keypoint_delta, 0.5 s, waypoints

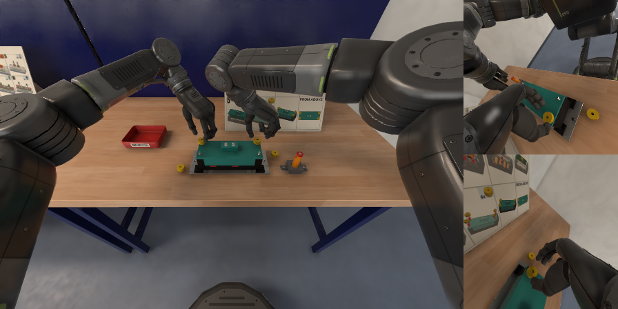R 89 306 396, 0 100 0, 100 0 8, 34, tips 15 22 124, 24 71 125, 6 71 125, -10 40 66, -21 39 59. L -99 307 394, 1 100 0, -83 1 55, 35, tips 15 -22 124, 23 -72 126, 6 -72 125, -10 -40 66, -22 -39 60. Base. Head 0 36. Camera 413, 0 71 70, 100 0 0

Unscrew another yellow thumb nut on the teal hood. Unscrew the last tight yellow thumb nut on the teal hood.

R499525502499500527499500473t500501500i500500500m500500500r500500499l500500500 L500525503516499523483500481t500500500i500500500m500500500r500500500l500500500 B500500500
